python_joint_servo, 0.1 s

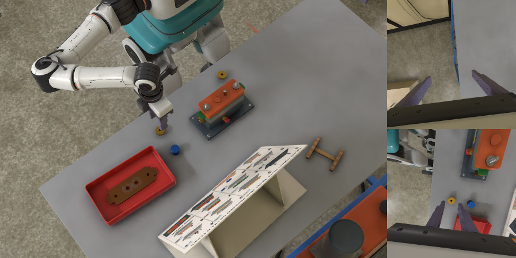R joints 118 78 -100 119 -77 102 -46, 357 -361 1000, 0 0 -100, 100 -5 0, 41. L joints -35 134 26 72 129 -86 4, 493 453 1059, 0 0 -100, 0 -100 0, 128. Torso joints 330. Base. Camera 1082 -727 2562, -36 24 -90, 65 76 -6
right.servo_j([2.055, 1.362, -1.744, 2.072, -1.337, 1.785, -0.797])
right.gripper.move(0.041)
left.servo_j([-0.613, 2.343, 0.450, 1.253, 2.248, -1.499, 0.066])
left.gripper.move(0.128)
torso.move(0.330)
base.move(0.000, 0.000, 0.000)

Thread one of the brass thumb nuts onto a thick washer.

right.servo_j([1.996, 1.391, -1.768, 2.103, -1.394, 1.723, -0.806])
left.servo_j([-0.612, 2.344, 0.450, 1.254, 2.247, -1.498, 0.067])
